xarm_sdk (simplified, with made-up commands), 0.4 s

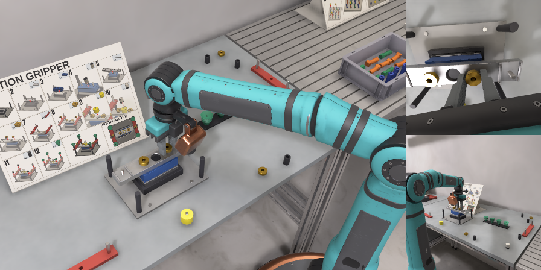R 542 227 106, 0 0 -100, 17 -99 0, 27. Base. Camera -172 697 1031, 54 -45 -72, -60 -80 4
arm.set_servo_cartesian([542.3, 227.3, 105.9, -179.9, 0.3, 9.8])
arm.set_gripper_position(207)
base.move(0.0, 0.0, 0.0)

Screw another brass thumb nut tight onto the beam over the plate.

arm.set_servo_cartesian([542.4, 226.9, 105.7, -180.0, 0.3, -1.7])
arm.set_gripper_position(118)
